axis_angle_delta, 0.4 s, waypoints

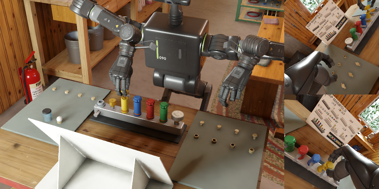R 509 -57 151, 0 0 -100, 100 3 0, 25, tips 14 25 124, 24 64 125, 6 66 126, -10 43 56, -22 42 51. L 440 336 163, 0 0 -100, -93 38 0, 29, tips 15 -25 124, 23 -68 125, 6 -69 125, -10 -40 66, -22 -39 60. Base. Camera 1540 442 896, -77 -32 -56, -38 92 0

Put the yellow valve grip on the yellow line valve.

right position: 0.0 -0.1 -0.2; rotation: 0.94 0.25 -0.23 0.1; gripper: 1.0; thumb: 0.1 1.6 -0.4; index: -0.1 -0.7 -0.2; middle: 0.0 -1.0 -0.4; ring: 0.0 0.0 0.0; little: 0.0 0.0 0.1
left position: 0.0 0.0 0.0; gripper: 2.8; thumb: 0.0 0.0 0.0; middle: 0.0 0.0 0.0; ring: 0.0 0.0 0.0; little: 0.0 0.0 0.0
base: 0.0 0.0 0.0
